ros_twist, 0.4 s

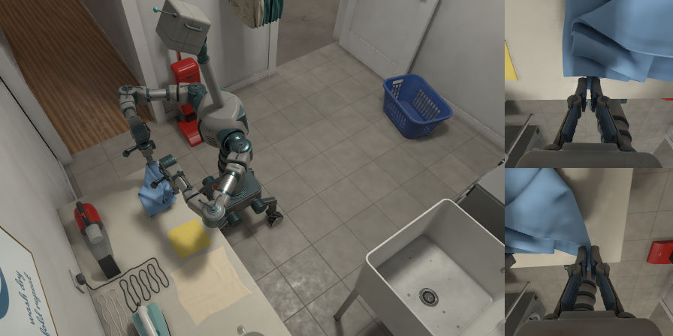R 432 -52 891, 0 0 -100, 0 -100 0, 4. L 388 135 834, 1 -1 -100, -2 -100 1, 5. Base. Camera 595 1156 2310, -32 -51 -80, -85 53 0

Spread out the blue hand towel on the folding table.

right_twist: {linear: {x: -0.010, y: -0.005, z: 0.010}, angular: {x: 0.00, y: -0.01, z: 0.01}}
right_gripper: {position: 0.000}
left_twist: {linear: {x: -0.010, y: 0.014, z: 0.036}, angular: {x: 0.01, y: 0.01, z: 0.03}}
left_gripper: {position: 0.007}
cmd_vel: {linear: {x: 0.000, y: 0.000}, angular: {z: 0.000}}
